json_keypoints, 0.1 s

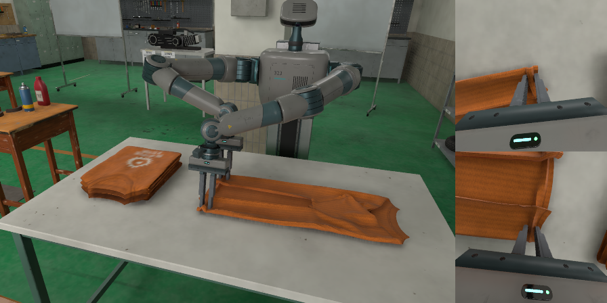R 484 -198 18, 10 0 -99, 0 -100 0, 19. L 696 -200 19, 21 -1 -98, -1 -100 1, 18. Base. Camera 1552 116 627, -88 -25 -41, -28 96 1
{"right": {"points": [471.6, -198.6, 136.9, 484.0, -179.1, 17.6, 484.1, -217.9, 17.6]}, "left": {"points": [670.9, -199.0, 135.9, 696.2, -219.2, 18.8, 696.4, -180.8, 18.5]}, "base": [0.0, 0.0, 0.000]}

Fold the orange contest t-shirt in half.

{"right": {"points": [472.2, -194.5, 133.9, 484.7, -177.4, 14.6, 484.5, -211.2, 14.5]}, "left": {"points": [671.5, -194.8, 133.7, 696.8, -212.3, 16.5, 697.0, -178.8, 16.3]}, "base": [0.1, 0.1, 0.000]}
